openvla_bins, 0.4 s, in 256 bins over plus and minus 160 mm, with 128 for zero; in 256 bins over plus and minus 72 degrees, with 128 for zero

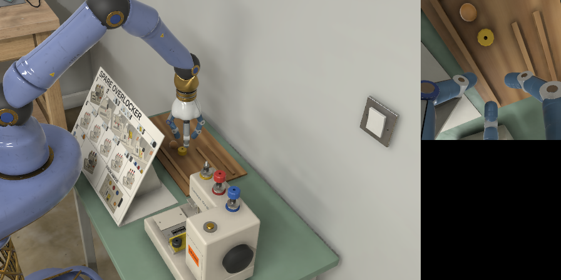R -76 -8 1522, -4 79 61, 90 30 -33, 40, tips 0 -28 146, 24 14 146, -24 14 146. Base. Camera 1037, 4 -79 -61

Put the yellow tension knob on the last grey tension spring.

120 132 164 130 104 110 72 128 128 128 128 128 128 128 128 128 128 128 128
